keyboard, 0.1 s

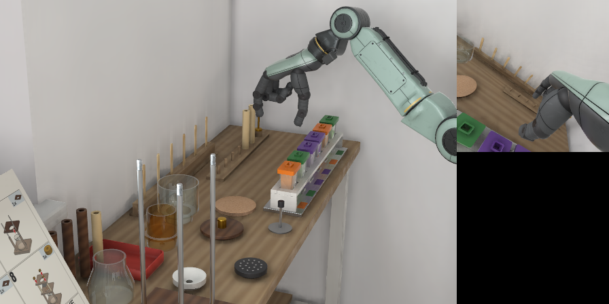R 121 532 1652, -9 100 3, -93 -10 36, 49, tips 20 9 149, 20 101 150, 8 52 89, -14 48 79. Base. Camera 681, 0 35 94, 100 -1 0

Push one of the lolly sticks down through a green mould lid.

> a8 w6 x14 thumb 0 3 0 index 0 -3 0
